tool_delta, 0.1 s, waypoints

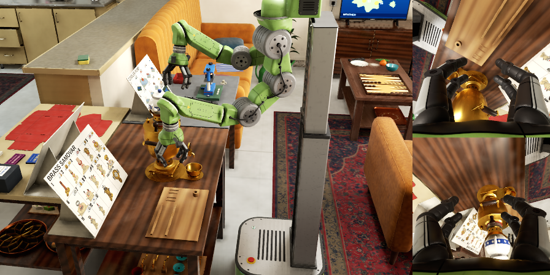R -157 760 1881, -13 97 -22, 87 0 -50, 80, tips 19 -48 147, 18 48 147, -18 48 146, -18 -48 147. L -153 890 1417, -4 100 9, -91 0 -41, 50, tips 18 33 147, 18 -33 147, -18 -33 147, -18 33 147. Base. Camera 1111, -1 49 87, 100 2 0

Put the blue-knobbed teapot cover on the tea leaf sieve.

R499500500500500500501t500500500i500500500m500500500r500500500 L500500500500500499499t500500500i500500500m500500500r500500500 B500500500
